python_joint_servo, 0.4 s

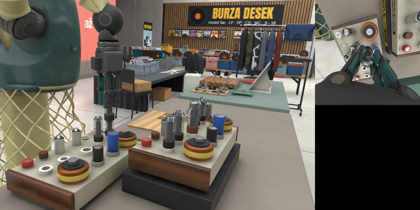R joints 152 34 -7 117 -45 -37 -35, 610 -455 229, 0 1 -100, 76 -65 -1, 26. Torso joints 722. Base. Camera 941 -1129 409, -25 94 -25, 96 27 4
arm.servo_j([2.645, 0.594, -0.116, 2.034, -0.790, -0.640, -0.606])
arm.gripper.move(0.026)
torso.move(0.722)
base.move(0.000, 0.000, 0.000)

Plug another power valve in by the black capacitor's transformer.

arm.servo_j([2.756, 0.692, -0.289, 2.045, -0.857, -0.653, -0.713])
arm.gripper.move(0.000)
